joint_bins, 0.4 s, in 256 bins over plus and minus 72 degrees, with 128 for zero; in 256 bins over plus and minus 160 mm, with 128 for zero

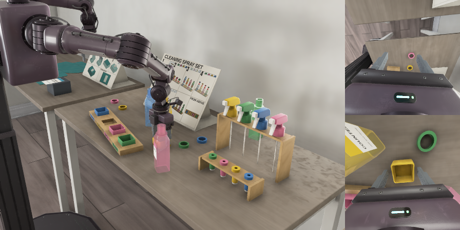R joints 84 60 -113 96 -62 -6 -55, 441 -331 32, 0 0 -100, 0 -100 0, 80. L joints 123 59 -126 100 -80 14 27, 477 345 237, 0 0 -100, 98 -17 0, 80. Torso joints 779. Base. Camera -292 -1340 679, 57 72 -40, 79 -62 0

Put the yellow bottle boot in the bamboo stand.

128 128 128 128 128 128 128 119 128 128 128 128 128 128 128 186 128 128 128 128
